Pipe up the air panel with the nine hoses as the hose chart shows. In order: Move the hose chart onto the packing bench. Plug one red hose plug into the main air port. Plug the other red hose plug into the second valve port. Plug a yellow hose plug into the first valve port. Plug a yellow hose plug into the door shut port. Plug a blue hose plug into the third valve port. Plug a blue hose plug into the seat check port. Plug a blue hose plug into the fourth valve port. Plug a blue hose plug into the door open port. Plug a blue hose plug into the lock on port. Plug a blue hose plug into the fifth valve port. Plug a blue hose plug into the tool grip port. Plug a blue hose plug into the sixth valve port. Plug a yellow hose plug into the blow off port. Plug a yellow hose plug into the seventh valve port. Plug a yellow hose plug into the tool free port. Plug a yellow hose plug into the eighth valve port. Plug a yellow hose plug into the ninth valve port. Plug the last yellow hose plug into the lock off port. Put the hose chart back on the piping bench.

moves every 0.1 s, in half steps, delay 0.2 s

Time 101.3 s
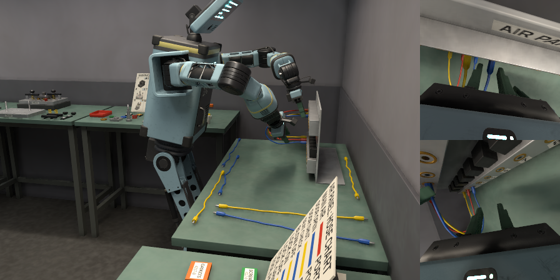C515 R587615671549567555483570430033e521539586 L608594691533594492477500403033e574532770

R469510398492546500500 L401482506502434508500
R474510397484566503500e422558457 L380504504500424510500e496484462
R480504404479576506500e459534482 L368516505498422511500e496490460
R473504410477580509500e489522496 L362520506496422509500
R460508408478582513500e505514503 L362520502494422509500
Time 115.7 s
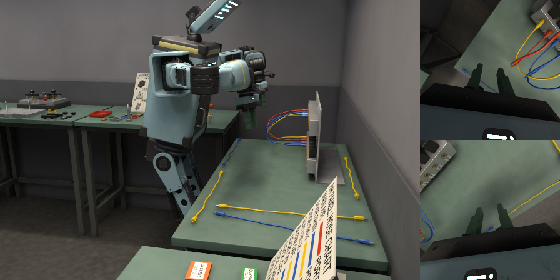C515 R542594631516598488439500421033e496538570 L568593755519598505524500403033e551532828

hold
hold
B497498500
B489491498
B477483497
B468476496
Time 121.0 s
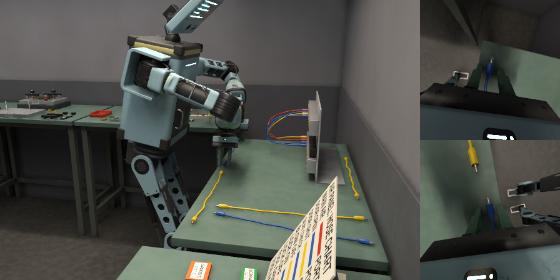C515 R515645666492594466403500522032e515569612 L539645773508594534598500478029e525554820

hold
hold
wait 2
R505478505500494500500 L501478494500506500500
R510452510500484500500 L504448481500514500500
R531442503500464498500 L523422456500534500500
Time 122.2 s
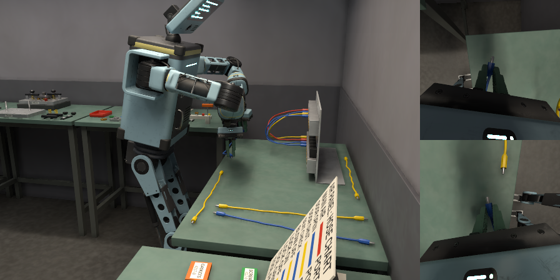C515 R523635666503594466400500493014e518558611 L544629763517594529586500450013e531547816

R578480482507452484500 L553426408492548494500
R579478486510454481500 L552426404490546494500e527456457
R575478489512454481500 L550426403491546496500
R574478493512454483500 L545426401491546496500
R575476497514456482500 L541426400489544496500
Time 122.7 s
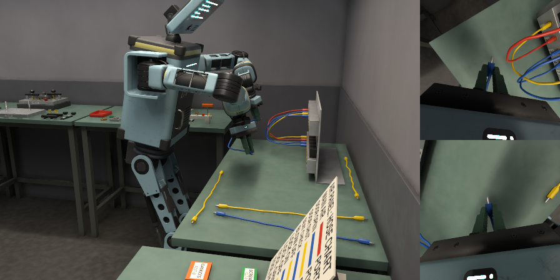C515 R546629660530593478416514447014e516548601 L561607736533594512552493415013e540536803

R572476500517458484500e477480462 L538428399487542497500
R570474502519460485500 L536428397487540499500
R569476507520460489500 L534428398489540498500
R573482512522456489500 L535434394487544499500
R577486515526454488500 L538444397484546502500
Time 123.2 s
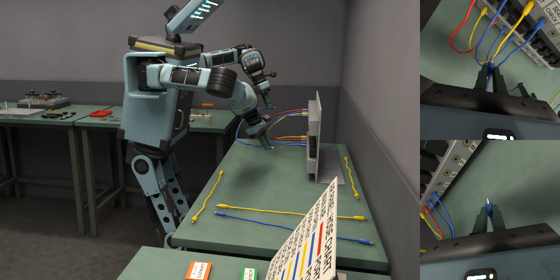C515 R566622659547588507447534422014e510543591 L572586709536593489514483402013e545527791

R577508521524464490500 L546480424486538501500
R575530524521476493500 L553518453488526501500
R561540525514488497500 L550536476
R545532518 L539534491e505516487
R523520511 L520522497
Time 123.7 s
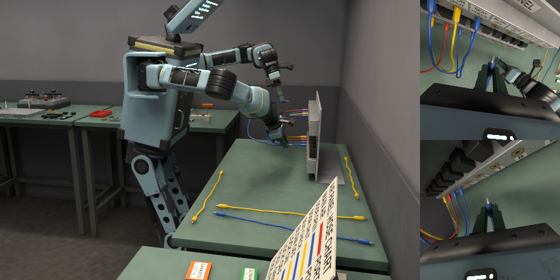C515 R586622663546579541479554419014e511546592 L583577686528590467479472406013e549528779

R505508503500500500500 L506508501500500500500
hold
hold
R500504500 L500502500500500500500
hold
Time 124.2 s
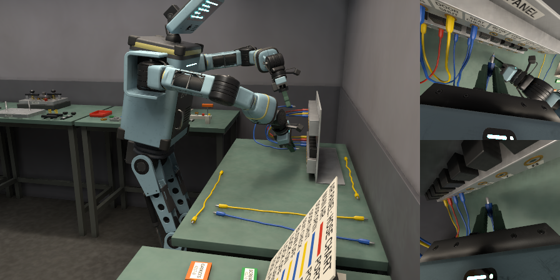C515 R592626666546577544482557420014e513551597 L588582684527590465478471407013e550531777

hold
hold
hold
R512506524
R523510548
R526512562 L500500502
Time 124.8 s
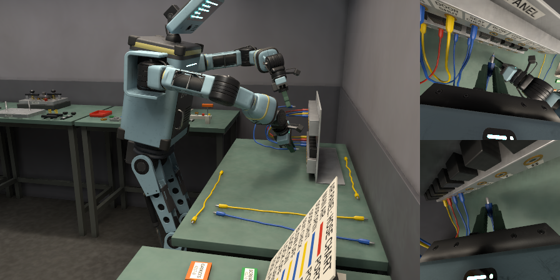C515 R592627666546577544481557420014e513551597 L588582684528590465478471407013e550531777

R529510557
R526508543
R524506525
R525502509
R524502499
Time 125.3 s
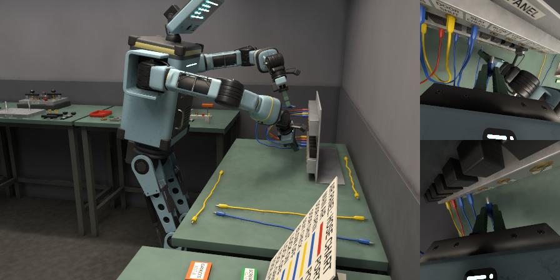C515 R600629680546577544481557420014e518556611 L588582685527590465478471407013e550531777

R526500496
R523500495498502500500
R516500496
R511500493500502498500
hold
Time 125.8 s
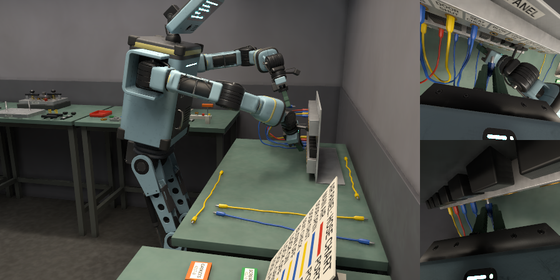C515 R605630680545578544481556420014e519560617 L588582685528590465478471407013e550531777

hold
R516494490499502494500
R527490486498504492500
R529490485
R529490485
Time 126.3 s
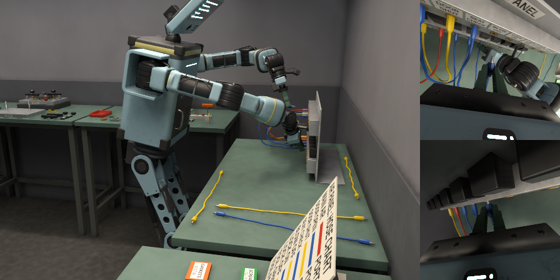C515 R606630680546577544482557420014e519560617 L588582685528590465478471407013e550531777

R533490484500506492500
R529488483
hold
R529490485
hold
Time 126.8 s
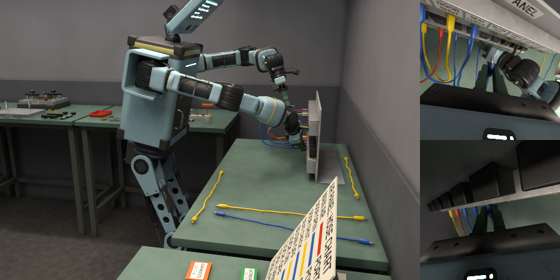C515 R607629680546577544481557420014e519561619 L588581685528590465478471407013e550531777

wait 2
R513496493499504494500
R498502502500502498500
R495502503500500500500
R495502503500500500500
hold
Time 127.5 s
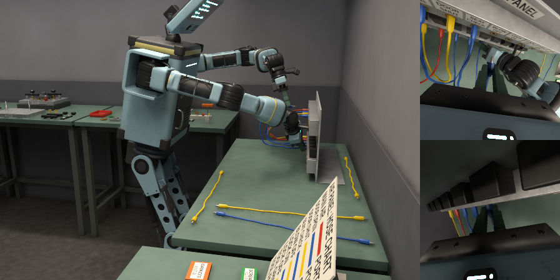C515 R607629680546577543481556420014e519561618 L589581685528590465478471407013e550531777

R497502503
hold
R497502503500500502519
hold
hold
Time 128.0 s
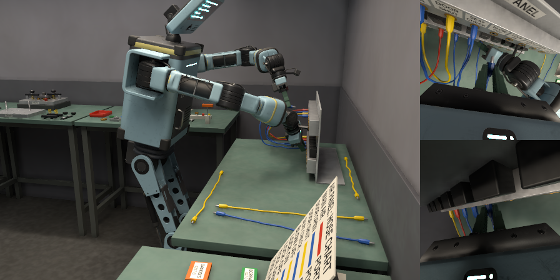C515 R607629680547577543481557420014e519561618 L588582685527590465478471407013e550531777

hold
hold
hold
R479476488
R455452473
R440444446e479428406
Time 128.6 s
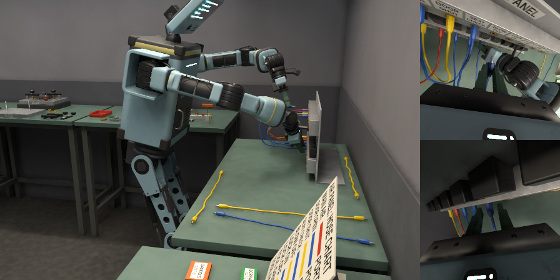C515 R607630680546577543481557420033e519561618 L588582685527590465478471407013e550531777

R433456423e465436399
R431464405497498503500
R432470399491498504500 L501502496502500500500
R433472394485500506500 L502514471512500497500
R433472394481500504500 L501526442523500495500
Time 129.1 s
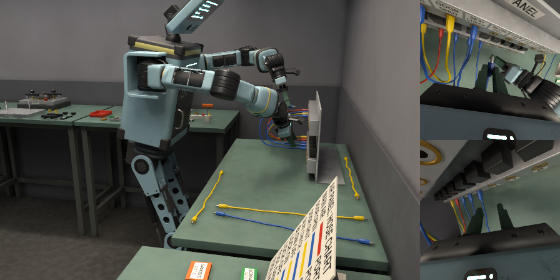C515 R592618664546578542481555419033e512545595 L588582685527590465478471407013e550531777

R434474398481500504500e440454436 L503538425537500492500
R443476411485500506500e443462447 L512542427541500489500
R465484446e464480467 L526538453527500492500
L534534480512500497500
L525524501502500500500
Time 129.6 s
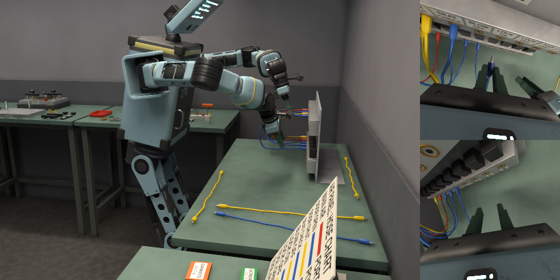C515 R575611638543585530479542412033e496534576 L590590671532594488477495403013e551530751

L511504502
hold
hold
R500502498
hold
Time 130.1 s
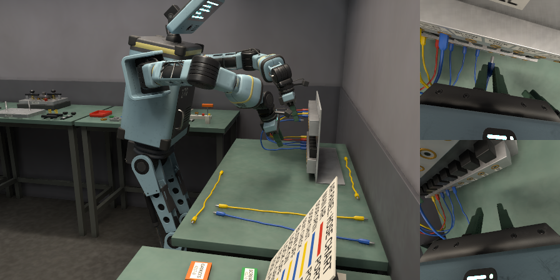C515 R573610636543586529479541411033e495533574 L595594668534594492477500403013e551533744

hold
L500500500
hold
hold
L514500497497500486500
L527498494494500475500
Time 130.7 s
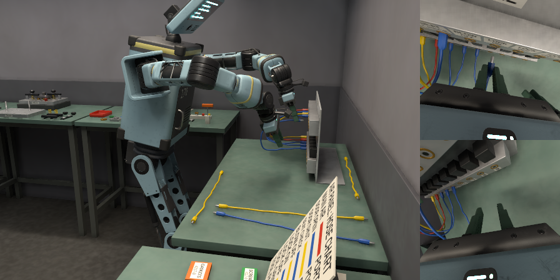C515 R573610636542586529478541411033e495533574 L595594668534594492477500403013e551533744

L533498492495500479500
L529498493497502488500
R502502500 L518500496
R502502500 L514500497499500496500
hold
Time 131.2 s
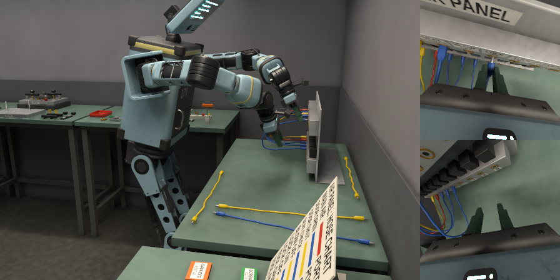C515 R573610636543586529478541411033e495533574 L600594667546588489477500403013e551533744

hold
hold
L498498500
L484498504
L471502507502500508500
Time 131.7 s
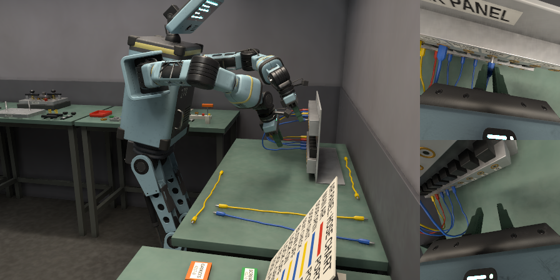C515 R573610636543586529479541411033e495533574 L600594667546588490477500403013e551533744

L465502510504500516500
L477500505503500512500
hold
hold
L500500500
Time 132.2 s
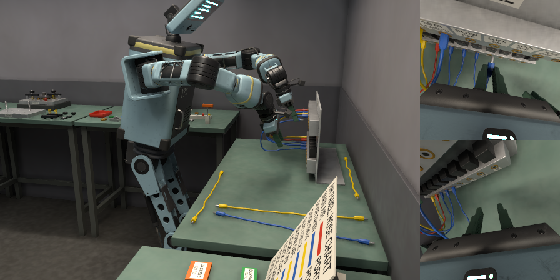C515 R573610636543586529478541411033e495533574 L595594668542590490477500403013e551532746

L502500500
L516500498
L529502493
L533502492
L529500493
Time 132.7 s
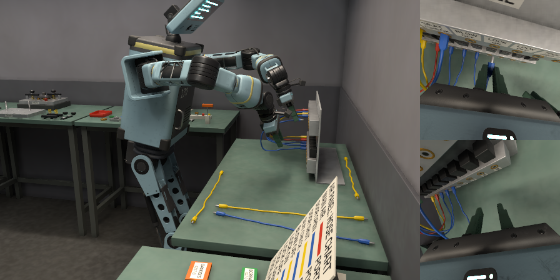C515 R573610636542586529478541411033e495533574 L596594668541591491477500403013e551532745

L518498496
hold
hold
hold
L518496500499498494500
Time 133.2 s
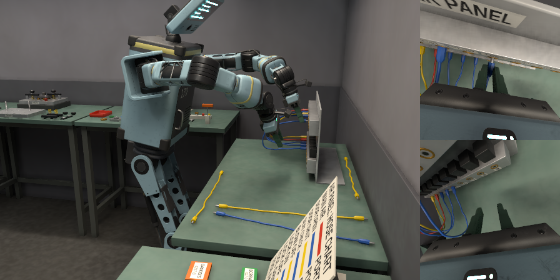C515 R573610636543586529479541411033e495533574 L601595667540591491477500403013e550534742

L531494501498498490500
L529494500
L528496498496500493500
L533494499
L535492502498498492500
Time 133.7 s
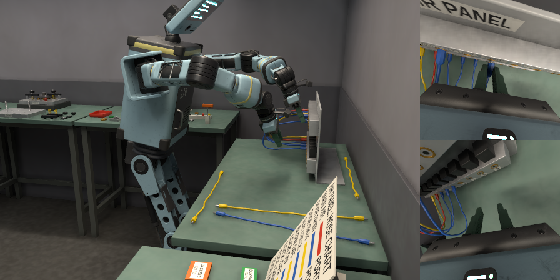C515 R572610636543586529479541411033e495533574 L602595667541591491477501403013e550535741

hold
L529496502
hold
hold
hold
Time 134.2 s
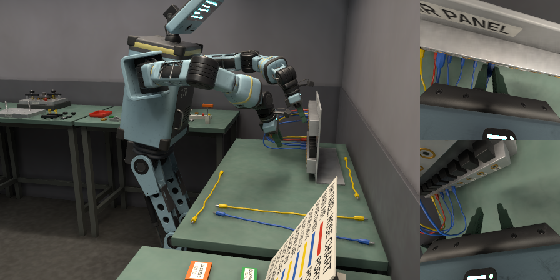C515 R573610636543586529479541411033e495533574 L604595666541591491477500403013e550535740

L511500502499500496500
L498502500500500500500
L496502501
L496502501
L496502501500500502500
hold
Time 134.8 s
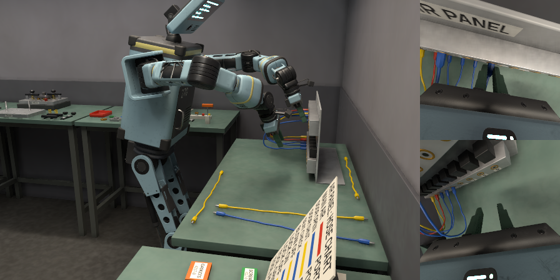C515 R574611636542586529478541411033e495533574 L604595666541591490477500403013e550534741

hold
L496502501500500502519
hold
hold
hold
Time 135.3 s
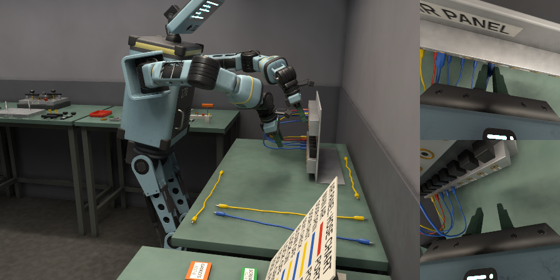C515 R573611636542586529478541411033e495533574 L604595666541591490477500403016e550535741

L500500500
hold
hold
L479470505500498500500
L458440514500496500500
L448420543501490504500
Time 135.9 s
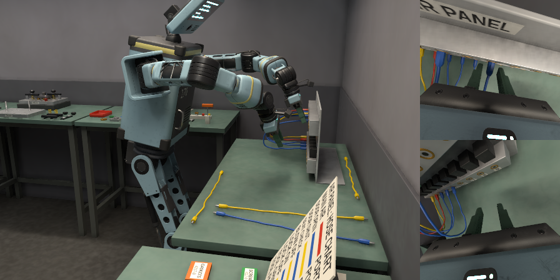C515 R573611636542586529478541411033e495533574 L603595666540591491477500403032e550535741

L445422572502484508500
L447424590500482510500
L451432599500484510500e488448593
L450440606502484508500e483456598
L445452611502484508500e478468603
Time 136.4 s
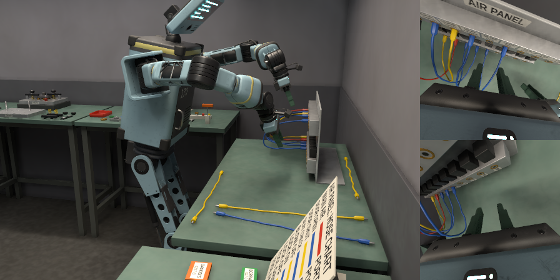C515 R573611636542586529479541411033e495533574 L590577680537593495487500401032e550522757

L442474616502484510500e477486606
L441482620500482510500e470492610
L439492621501480512500e463500609
L437492619501478512500e456504604
L436486617499474515500e447506602
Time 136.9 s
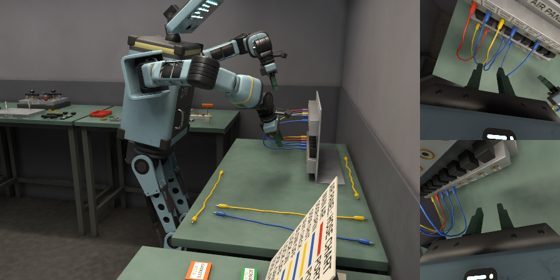C515 R573611636542586529478541411033e495533574 L575566710531595500502499400032e544515785

L438482617499474515500e441510600
L443480611500482510500e435514595
L450482597e437520582
L468488559e458514551
L488496521500500502500e485506516
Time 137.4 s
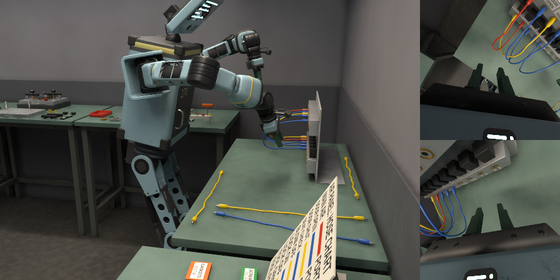C515 R573611636542586529478541411033e495533574 L559562740520598504521500402032e530517812

Le500502500
hold
hold
B502498498
B505495493
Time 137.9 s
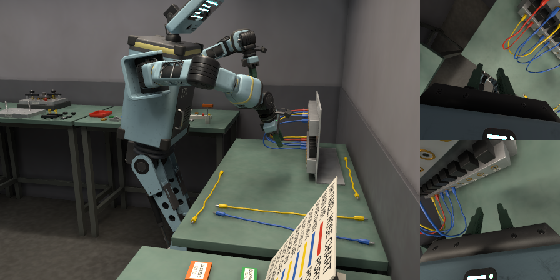C515 R573611635542586529478541411033e495533574 L555561748519598504522500402032e525519819

B509491488
B512486484
B515482479
B518479475
B521475471
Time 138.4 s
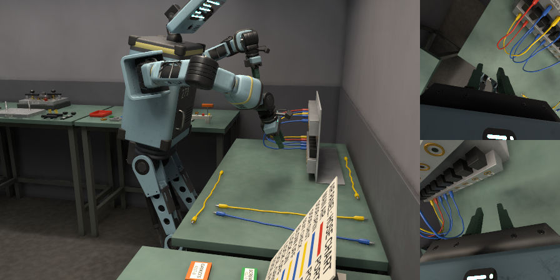C515 R574610628543586528476541412033e493533569 L559561741519598504519500402032e531519812

B524472467
B526469464
B528467461
B529465459
B530463456
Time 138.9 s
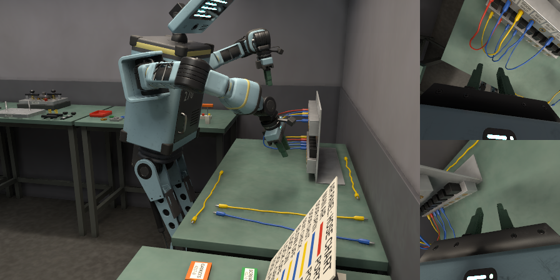C515 R572610598546586523466541415033e486533548 L571561712520598501508500400032e551519786

B532461455
B533460454
B533460453
B533460452
B532460453
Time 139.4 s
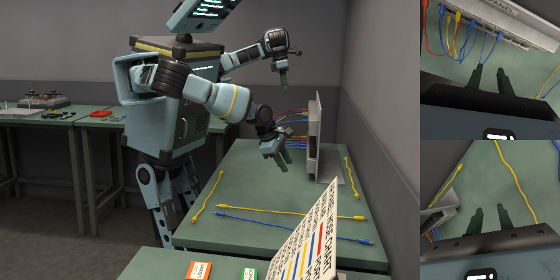C515 R565611555549586515452541422033e471533521 L582561668519598498491500400032e574519744

B532461455
B531462456
B530464458
B529466459
B527469462
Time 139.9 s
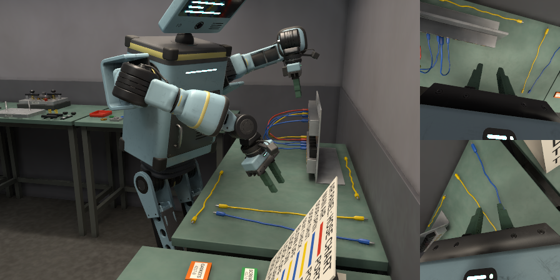C515 R549611512551586506440541432033e451533494 L585561620519598495474500403032e591519697

B524471466
B522474470
B519478474
B516481477
B513485482
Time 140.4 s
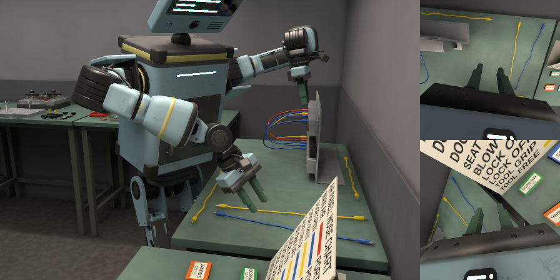C515 R532611481552586499431541441033e432533477 L582561582518598493461500408032e599519658

B510489486
B506493491
B503496496
hold
hold
